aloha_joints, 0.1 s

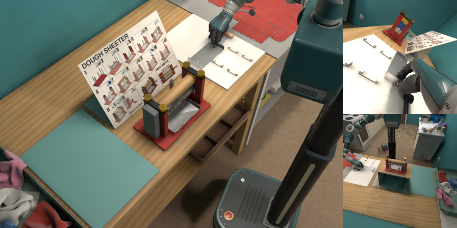R joints 37 59 -66 46 143 -71 -119, 452 -410 31, 6 23 -97, 26 93 24, 0, tips 15 41 124, 21 54 125, 6 54 125, -10 41 57, -21 41 52. Torso joints 844. Base. Camera 90 884 1220, 25 -55 -80, -91 -42 0
[0.642, 1.034, -1.149, 0.796, 2.495, -1.244, -2.081, 0.00, 0.015, 0.041, 0.124, 0.021, 0.054, 0.125, 0.006, 0.054, 0.125, -0.010, 0.041, 0.057, -0.021, 0.041, 0.052, 0.844, 0.000, 0.000, 0.000]

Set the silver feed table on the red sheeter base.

[0.641, 1.066, -1.142, 0.848, 2.494, -1.234, -2.057, 0.00, 0.020, 0.076, 0.104, 0.019, 0.034, 0.116, 0.005, 0.037, 0.115, -0.010, 0.042, 0.056, -0.021, 0.041, 0.052, 0.844, 0.000, 0.000, 0.000]
